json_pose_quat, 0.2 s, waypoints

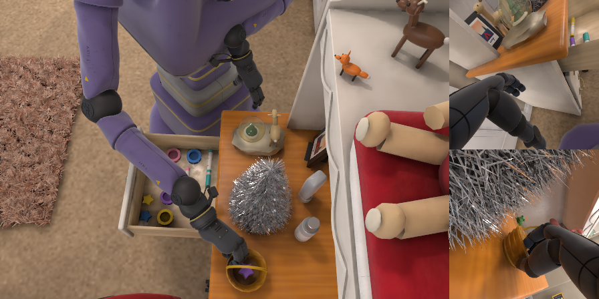R 633 -407 794, 51 -29 -81, 86 27 44, 0, tips 17 32 105, 26 47 106, 7 47 106. L 279 -24 720, -8 0 -100, -100 0 8, 83, tips 17 11 104, 26 -92 107, 7 -92 107. Camera 700 -488 1657, -31 27 -91, 67 75 0
{"right": {"position": [0.633, -0.407, 0.794], "rotation": [0.302, 0.600, 0.739, 0.050], "gripper": 0.000, "thumb": [0.017, 0.032, 0.105], "index": [0.026, 0.047, 0.106], "middle": [0.007, 0.047, 0.106]}, "left": {"position": [0.279, -0.024, 0.720], "rotation": [0.027, 0.706, -0.707, -0.027], "gripper": 0.083, "thumb": [0.017, 0.011, 0.104], "index": [0.026, -0.092, 0.107], "middle": [0.007, -0.092, 0.107]}}

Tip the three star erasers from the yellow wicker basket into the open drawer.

{"right": {"thumb": [0.020, 0.058, 0.092], "index": [0.026, 0.029, 0.096], "middle": [0.007, 0.037, 0.102]}}
